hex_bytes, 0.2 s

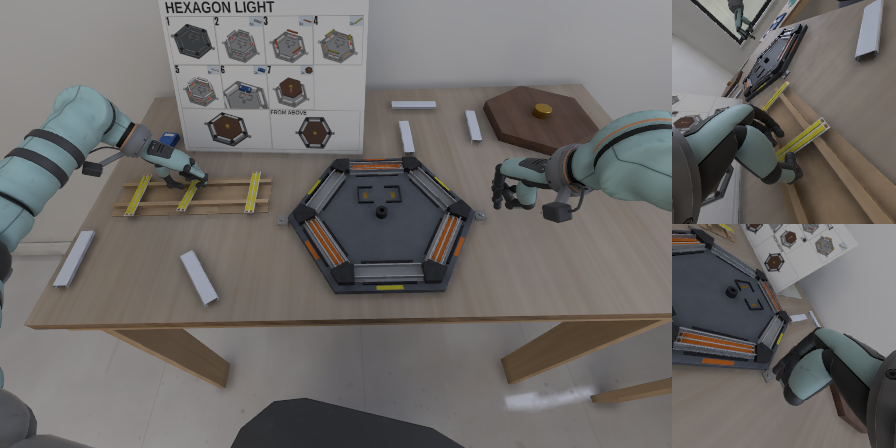R 258 406 329, 0 100 0, -40 0 92, 0, tips 18 37 67, 15 40 104, 5 37 62. L -315 474 443, 6 100 0, -100 6 1, 16, tips 14 -19 91, 14 -59 91, 5 -37 62. Base. Head 12 46. Camera 494, -2 81 59, 100 3 0

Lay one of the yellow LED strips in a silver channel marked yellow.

800800800800800800FFF8008008008008008008008008007FC7EF818801809872CD3800800800800800800800800800800800800800800
